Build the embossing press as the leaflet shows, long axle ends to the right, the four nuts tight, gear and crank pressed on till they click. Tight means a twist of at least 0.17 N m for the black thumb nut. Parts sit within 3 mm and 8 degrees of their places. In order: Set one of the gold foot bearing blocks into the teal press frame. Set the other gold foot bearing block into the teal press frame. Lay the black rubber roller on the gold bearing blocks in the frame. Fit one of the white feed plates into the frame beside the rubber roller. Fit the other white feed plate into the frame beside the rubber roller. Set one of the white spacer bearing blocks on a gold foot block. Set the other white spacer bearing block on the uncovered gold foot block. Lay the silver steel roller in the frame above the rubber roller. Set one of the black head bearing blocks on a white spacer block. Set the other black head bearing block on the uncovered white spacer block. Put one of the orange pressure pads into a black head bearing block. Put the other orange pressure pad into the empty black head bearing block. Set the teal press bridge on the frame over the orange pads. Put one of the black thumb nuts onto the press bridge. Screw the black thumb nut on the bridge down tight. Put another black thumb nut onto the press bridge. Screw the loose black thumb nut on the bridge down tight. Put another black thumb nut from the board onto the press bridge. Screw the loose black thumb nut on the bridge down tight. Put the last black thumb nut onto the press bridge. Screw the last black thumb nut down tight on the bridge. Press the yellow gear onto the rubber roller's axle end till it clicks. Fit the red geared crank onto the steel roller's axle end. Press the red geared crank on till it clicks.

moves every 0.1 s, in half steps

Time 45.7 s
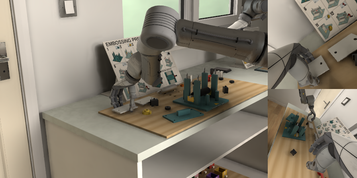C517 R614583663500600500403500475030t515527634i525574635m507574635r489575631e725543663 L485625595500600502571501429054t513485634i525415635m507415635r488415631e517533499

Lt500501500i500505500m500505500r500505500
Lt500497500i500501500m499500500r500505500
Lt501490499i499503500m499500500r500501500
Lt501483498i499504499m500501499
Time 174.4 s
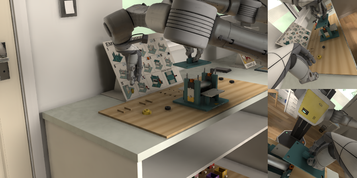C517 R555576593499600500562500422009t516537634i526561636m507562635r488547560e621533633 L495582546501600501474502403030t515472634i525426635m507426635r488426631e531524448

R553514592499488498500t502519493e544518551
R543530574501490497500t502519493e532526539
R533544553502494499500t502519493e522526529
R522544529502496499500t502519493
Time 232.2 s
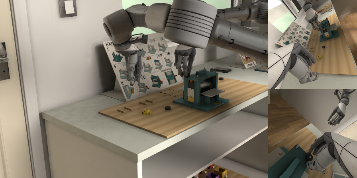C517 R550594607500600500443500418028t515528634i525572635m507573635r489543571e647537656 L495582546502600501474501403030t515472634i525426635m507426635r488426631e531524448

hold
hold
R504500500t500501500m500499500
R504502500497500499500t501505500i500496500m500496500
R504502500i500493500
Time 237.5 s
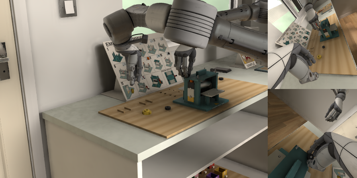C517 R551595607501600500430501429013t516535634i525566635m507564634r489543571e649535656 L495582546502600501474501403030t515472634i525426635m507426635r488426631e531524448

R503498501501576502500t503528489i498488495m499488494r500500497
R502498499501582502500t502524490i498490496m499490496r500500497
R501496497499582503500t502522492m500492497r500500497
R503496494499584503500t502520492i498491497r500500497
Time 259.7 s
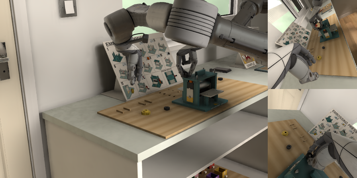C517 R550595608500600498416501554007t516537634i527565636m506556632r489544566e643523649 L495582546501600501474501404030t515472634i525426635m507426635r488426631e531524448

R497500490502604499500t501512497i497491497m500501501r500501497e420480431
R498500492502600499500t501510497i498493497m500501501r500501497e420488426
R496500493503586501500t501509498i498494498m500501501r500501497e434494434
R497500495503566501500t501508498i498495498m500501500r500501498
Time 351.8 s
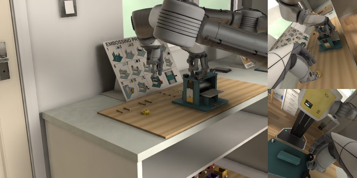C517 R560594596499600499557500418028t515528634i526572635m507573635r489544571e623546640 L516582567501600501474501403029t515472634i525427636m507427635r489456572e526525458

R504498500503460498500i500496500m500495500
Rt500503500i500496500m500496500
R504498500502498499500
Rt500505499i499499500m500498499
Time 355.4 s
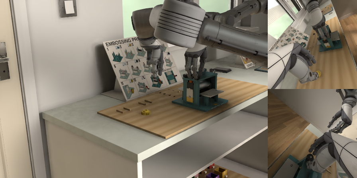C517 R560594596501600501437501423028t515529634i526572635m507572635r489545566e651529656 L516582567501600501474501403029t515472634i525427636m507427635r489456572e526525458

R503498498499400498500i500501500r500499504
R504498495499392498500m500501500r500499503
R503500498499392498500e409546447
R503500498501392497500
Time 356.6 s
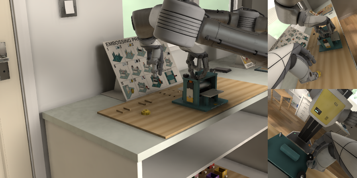C517 R560594596500600500576500435020t515530634i526567635m507566635r489544571e620546636 L516582567501600501474501404029t515472634i525427636m507427635r489456572e526525458

R502500503502548499500t502521494i499493498m500494497r500500497
R505500504500574500500t503529490i498488496m500489495e546494547
R506498503501594502500t503526490r500500497
R505498501501604502500t502525491r500500497e580482565
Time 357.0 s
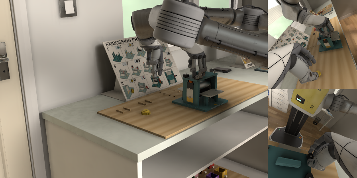C517 R560594596501600502534501406015t516535634i525567635m507565634r489544568e630543645 L515582567502600501474501403029t515472634i525427636m507427635r489456572e526525458

R505498501498606501500t502522492i498490497m499492497r500500497
R505498501497606502500t502521493r500500497e584456548
R505496501498606504500t501519493i499491497m499493497r500501497
R506496499499596503500t501518494m500494497r500501497
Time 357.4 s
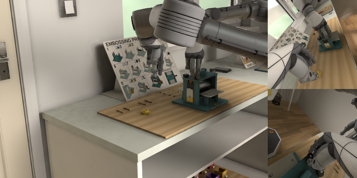C517 R559594596502600501465502406015t516536634i525568635m506565634r489544565e647532655 L516582567502600501474501404029t515472634i525427636m507427635r489456572e526525458

R503498498499584503500t501516495i499491497m500494498r500501497e543410491
R503496498499578503500t501516495e525392467
R505496497499572503500t501516495i499492498m500495498r500501498
R505498497498566501500t501516495e510484497
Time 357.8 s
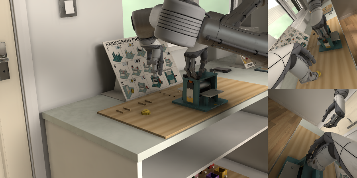C517 R560594597502600501413502451015t516535634i526567635m507565634r489545561e653512650 L516582566502600501474501404029t515472634i525427636m507427635r489456572e526525458

R505498497498566501500t501515495i499493498r500502499e503538521
R505498497499580503500t501515495m500495498
R504498495500594504500t501514496
R501498495502588503500t501514496
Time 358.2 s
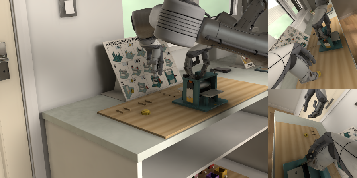C517 R560594597502600499400502499015t516535634i526568635m507565634r489547560e651518651 L516582567502600500474501404029t515472634i525427636m507427635r489456572e526525458

R500498496501572502500t500513496i499493498m500495498
R501496497500550500500t500506498i499498499m500498499e464486470
R501496497500526500500t500501500i500501500m500501500
R501496497503490501500t500500499
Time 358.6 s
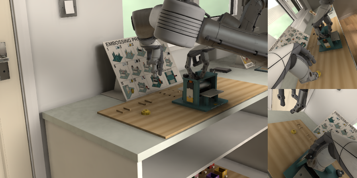C517 R560594597500600498411501545017t516533634i526568635m507566634r489547560e644516646 L516582567502600501474501404029t515472634i525427636m507427635r489456572e526525458

R501494497503454501500i500502500m500501500
R503496498500424500500t500501499m500501500e542514533
R504498500499406498500t500499500i500503500m500503500
R503498501498408501500t500497500i500503500m500504500
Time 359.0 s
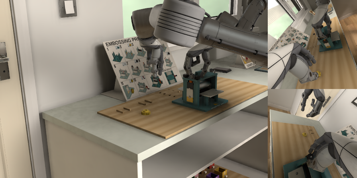C517 R560594596502600500400502496020t516533633i526570635m507568635r489547560e652517652 L516582567501600501474501403029t515472634i525427636m507427635r489456572e526525458

R502498499497422502500m500504500e518472494
R501496502498432501500
R499494503500432500500r500498505e494518506
R500498500498430501500t500499501e485592534
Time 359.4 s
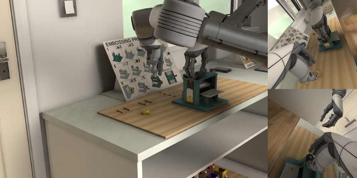C517 R559593596501600501417501444026t515530633i526572635m507572635r489547561e653515651 L516582566501600501474501403029t515472634i525427636m507427635r489456572e526525458

R504500500497426499500m500501501r500499506e476626537
R505500501499416498500r500499506
R504498500499402498500t500499500r500499505
R502500496499394498500i500501501r500498504
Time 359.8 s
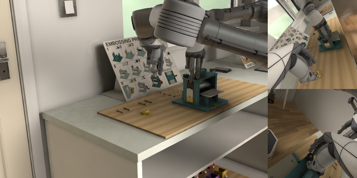C517 R560594596500600501458501409028t515529634i526572635m507573636r489545568e646538655 L516582567501600501474501403029t515472634i525427636m507427635r489456572e526525458

R502502496501392497500r500499502e406548446
R503502498501392497500
R503500498502392499500t500501500i500498500m500499500e410508425
R503500498503406498500t501504500i500495500m500495500
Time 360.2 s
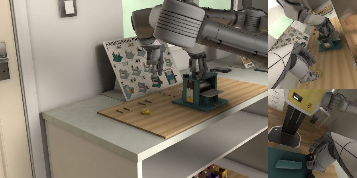C517 R560594596499600499547500411029t515528634i526573636m507573636r489543571e628545643 L516582567501600501474501403029t515472634i525427636m507427635r489456572e526525458

R503496498503424498500t501505500i500494500m500494500
R504496500503452498500t501505500i500494500m500494500e462502459
R503498501503480498500t500501500
Rt500504499i499497499m500498499
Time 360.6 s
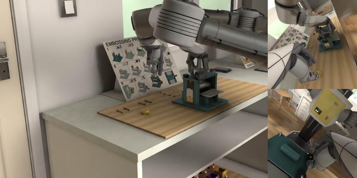C517 R560594596500600500576500435019t515532635i526567636m507567636r489543571e620545636 L516582567502600501474501404029t515472634i525427636m507427635r489456572e526525458

Rt501511497i499495498m500496498r500500497
R503498501502502499500t501516495i499493497m500494497
R503496501502520499500t501515495r500500497
R504496500502546499500t501516495i499491497m500493497r500500497e524494525
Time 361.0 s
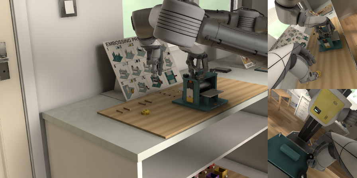C517 R560594596501600501575500433016t516534634i526566635m507565635r489543568e621545636 L516582567502600501474501404029t515472634i525427636m507427635r489456572e526525458

R505496501501572502500t501516495m499492497r500500497
R504494502501592502500t501517495i498491497r500500497e565488559
R504496502498604501500t501517495r500501497
R505496501498606501500t501516495m500493497r500501497e584472560
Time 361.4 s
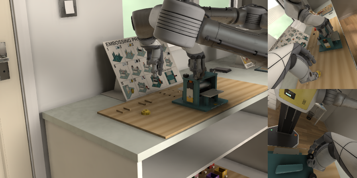C517 R560594596501600502526502403015t516534634i526566635m506565635r489544565e634542648 L516582567502600501474501403029t515472634i525427636m507427635r489456572e526525458

R504496500499606503500t501515496m500494498r500501497
R504496500499606503500t501514496i498492498e579434532
R504496500498596504500t501514496m500495498r500501498
R504496500498584504500t500513496e544412493
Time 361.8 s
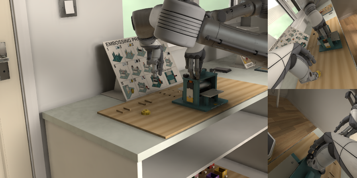C517 R560594596502600501442502418015t516534634i526566635m506565635r489545561e649528655 L516582567502600501474501403029t515472634i525427636m507427635r489456572e526525458

R503496501499578503500t500511497i499493498m500496498r500502499e529394471
R504496500499572503500t500510497
R506496499499566503500t500510497i499494498e509474492
R504496500499566503500t500509497m500497498e503532517
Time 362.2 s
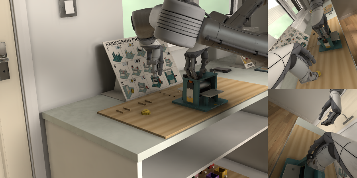C517 R560594596502600500408502460016t516534634i526566635m506565635r489547560e654512650 L516582566502600501474501403029t515472634i525427636m507427635r489456572e526525458

R504496500501578502500t500509497
R503496498501592502500t500509497
R503496498501590502500t500510497i498492497m500494498
R503496498501574502500t500511497
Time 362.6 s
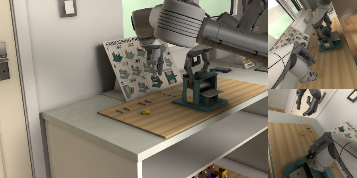C517 R560594596501600498403501523016t516534634i526566635m506566635r489547560e649517650 L516582567502600501474501403029t515472634i525427636m507427635r489456572e526525458

R502496499501552502500t500505499i499497499m500497499
R502496499502528499500t500501500i500501500m500501500
R503494498502492499500t500500499
R504494500500458500500t500500499i500502501m500502500e525506520
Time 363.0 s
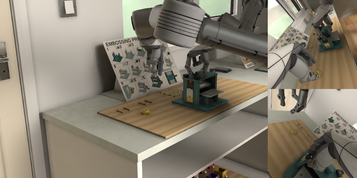C517 R560594596500600499409501542018t516533634i526567635m506567635r489547560e645516647 L516582567502600501474501404029t515472634i525427636m507427635r489456572e526525458

R504498502500428500500t500499499i500501500
R503500501500406500500t500498500i500502500m500502499
R503498501500406500500t499496501i500504500m500504500e536492514
R501496502498420501500m500504500e518466492
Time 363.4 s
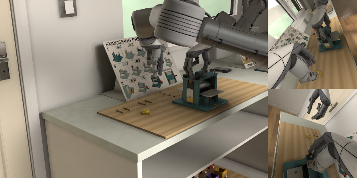C517 R560594596502600500402502481022t515531633i526570636m506569635r489547560e653517652 L516582567501600501474501403029t515472634i525427636m507427635r489456572e526525458

R500496500498432501500t500499500i500502500
R501496502498434501500t500499500i500502500r500498505e493516504
R501498502498430501500r500497507e487586533
R503500501499426498500r500497507e477624539
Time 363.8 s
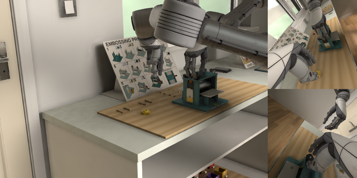C517 R559593596501600501420501440027t515530634i526573636m506572635r489545563e653520654 L516582566501600501474501403029t515472634i525427636m507427635r489456572e526525458

R504500500499416498500m501501500r500499506
R503498498499404498500i499499499
R502498496499396498500r500500503
R503500498501392497500e408552450
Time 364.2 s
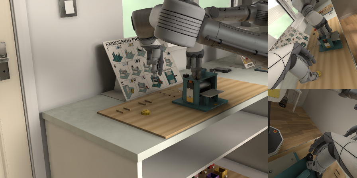C517 R560593596500600501484501401028t515529634i526572635m507573635r489544570e642541654 L516582567501600501474501403029t515472634i525427636m507427635r489456572e526525458

R504502500501392497500
R503500498501392497500t500499500i500501500e410510425
R503500498502404496500t500502500i500498500m500497500
R503498498502420496500t501504500i500497500m500496500
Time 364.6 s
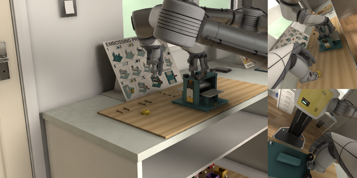C517 R560594596499600500552500415028t515529634i525573635m507573635r489543571e625545641 L516582567501600501474501403029t515472634i525427636m507427635r489456572e526525458

R504498500503448498500m500496500e460498456
R504498500503478498500t500503500i500497500m500495500
R504500500t500503500i500497500m500496500
R504500500t500498500i500497500
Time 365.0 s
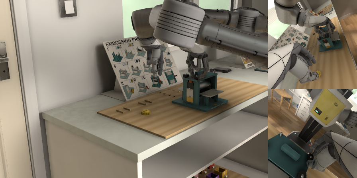C517 R560594596500600500576500435020t516532634i525569635m507568635r489543571e620544635 L516582567501600501474501404029t515472634i525427636m507427635r489456572e526525458

R504498500502518499500t499500500i500501500m499500500
R504498500502544499500t501513497i499496499m499495498r500500498
R504498502501568502500t502524492i499491497m499489495r500500497
R504498502499590503500t503530489i498488496m500487494r500500497e563492560
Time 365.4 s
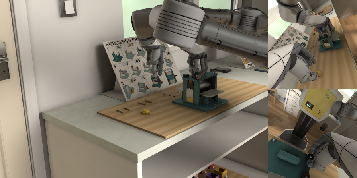C517 R560594596501600502554501416017t516533634i525567635m506566635r489543570e625544641 L515582567502600501474501403029t515472634i525427636m507427635r489456572e526525458

R505498501498604501500t502526490r500500497
R504496500498606501500t502525491r500500497e581474559
R504496500498606501500t502523492r500500497
R504496500498606501500t502522493i499490497m499490496r500500497e580436534
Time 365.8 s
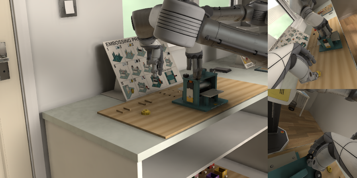C517 R560594596502600502478502402015t516534634i525567635m507565634r489544566e642537653 L516582567502600501474501404029t515472634i525427636m507427635r489456572e526525458

R504496500499598503500t501520493r500501497
R503496498499586503500t501519494i499491498m499491497r500501497
R503496498498578504500t501516495i499492498m499492497r500501497e530398473
R503496498498572504500t501515495i499493498m500493497r500501498
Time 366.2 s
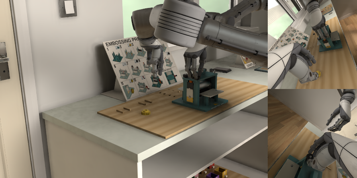C517 R559594596502600500422502437015t516534634i526566635m506564635r489545562e652517652 L516582567502600501474501404029t515472634i525427636m507427635r489456572e526525458

R507498496499568503500t501514496i499494498m500495498e512464488
R507498496501566502500t501513496i499495498r500502499e504530519
R506498499499576503500t500512497e490544518
R503498498499592503500t500511496
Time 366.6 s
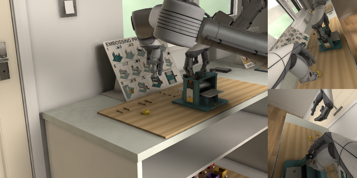C517 R560594597502600499401502486016t516535634i526567635m507566635r489547560e653516652 L516582567502600500474501404029t515472634i525427636m507427635r489456572e525525458

R502498496501592502500t500511497i499493498
R502500496501578502500t500512497
R501498497501554502500t500506499i499497499m500497499e462488471
R502496499501530502500t500501500i500501500m500501500
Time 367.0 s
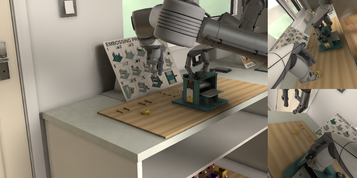C517 R560594597500600498408501539016t516534634i526567635m507565635r489547560e645516647 L516582567502600501474501404029t515472634i525427636m507427635r489456572e526525458

R503496498503498501500t500501500
R502494499502466499500t500500499i500502500m500501500
R502494499500436500500i500502500
R503496501500416500500t500499499i500502500m500502500e547512533
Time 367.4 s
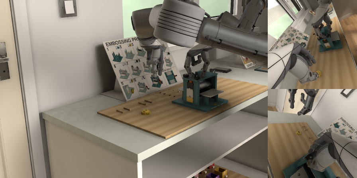C517 R560593596501600499402501521019t516533634i526569635m507567635r489547560e649517650 L516582567502600501474501403029t515472634i525427636m507427635r489456572e525525458

R504498502500412500500t499497500i500504500m500504500
R503498501498416501500i500502500m500504500e523478500
R500498500498422501500m500503500
R498496501498428501500m500503500r500498504e497508502
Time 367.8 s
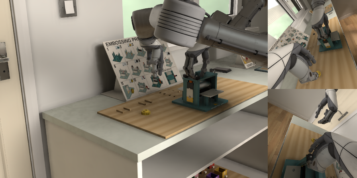C517 R560593596501600500409501459025t515530634i526572635m507571635r489547560e654513650 L516582567501600501474501403029t515472634i525427636m507427635r489456572e526525458

R500498500498430501500t500499500i500501500m500502500r500499506e488578530
R503500501497426499500r500499506e478618538
R505500501499416498500r500499506
R505498497499406498500r500498505
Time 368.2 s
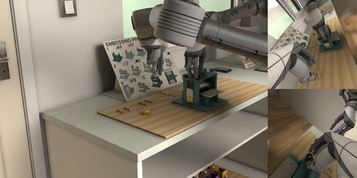C517 R560593597500600501446501416028t515529634i526573635m507573635r489545567e650532656 L516582567501600501474501403029t515472634i525427636m507427635r489456572e525525458

R504498495499402498500
R505500497501402497500r500499502
R503502498501402497500e415538446
R502500499501406497500
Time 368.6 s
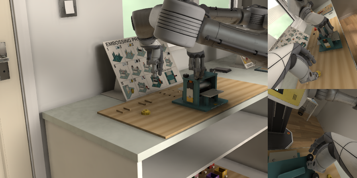C517 R560594596500600500516500401028t515529634i526573635m507573635r489543571e634544649 L516582567501600501474501403029t515472634i525427636m507427635r489456572e526525458

R502498499501420497500e432500440
R504498500503442498500
R504498500503470498500
hold
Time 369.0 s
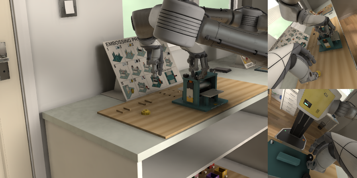C517 R560594596500600500557500418028t515529634i526573635m507573635r489543571e625545641 L516582566502600501474501403029t515472634i525427636m507427635r489456572e526525458

hold
hold
R504500500t500501501i500499501m500497500
R504504500t501504501i500496501m500495500
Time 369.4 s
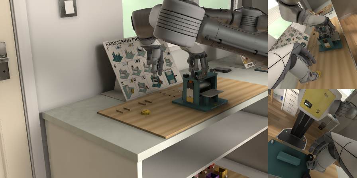C517 R560594596501600501557500418027t515529634i526572636m507572635r489543571e624545640 L516582567502600501474501403029t515472634i525427636m507427635r489456572e526525458

Ri500495500m500495500
Rt501505500i500493500m500495500
Rt500501500i500494500m500495500
R504500500502504499500t501510497i499496498m500497498r500500499
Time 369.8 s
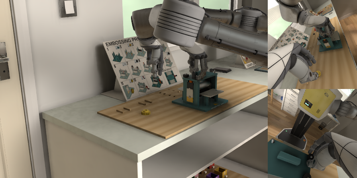C517 R560594596501600501557500418019t515532635i526567636m507567636r489543571e624545640 L516582567502600501474501403029t515472634i525427636m507427635r489456572e526525458

R503500501502528499500t502521493i498491497m500492496r500500497e514494513
R503498501501556502500t503529489i498489495m500490494
R504496502499582503500t502525491r500500497e560484551
R505496501498600501500t502524491i498489496m499490496r500500497
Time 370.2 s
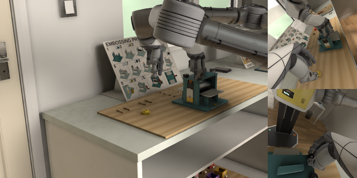C517 R560595596501600502522502403011t516537633i526563634m507566634r489543568e632542647 L516582567502600501474501404029t515472634i525427636m507427635r489456572e526525458

R503496501498608501500t502523491m499487495r500500497e583460551
R500498500499610503500t502523491i498491497r500500497
R499498498499604503500t501520492r500501497
R497496499498596504500t501518493i499494498r500501497e550402494
